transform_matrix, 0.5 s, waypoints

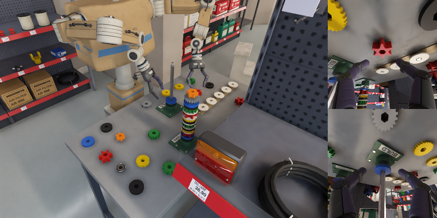R 341 -14 110, 43 25 -87, -50 87 0, 73, tips 0 -45 146, 0 45 147. L 409 237 63, 39 -31 -87, 61 79 0, 60, tips 0 39 146, 0 -38 147. Base. Camera 987 -646 754, -53 55 -65, 71 70 1
right matrix: -0.751 -0.500 0.431 0.341 -0.434 0.866 0.248 -0.014 -0.497 0.000 -0.868 0.110; gripper: 0.073; thumb: 0.000 -0.045 0.146; index: 0.000 0.045 0.147
left matrix: -0.687 0.611 0.393 0.409 0.530 0.791 -0.305 0.237 -0.498 -0.001 -0.867 0.063; gripper: 0.060; thumb: 0.000 0.039 0.146; index: 0.000 -0.038 0.147
base: 0.000 0.000 0.000

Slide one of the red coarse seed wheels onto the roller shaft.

right matrix: -0.800 -0.382 0.462 0.446 -0.332 0.924 0.189 -0.171 -0.499 -0.003 -0.866 0.092; gripper: 0.074; thumb: 0.000 -0.046 0.146
left matrix: -0.687 0.611 0.393 0.409 0.530 0.791 -0.305 0.236 -0.497 -0.001 -0.867 0.063; gripper: 0.061
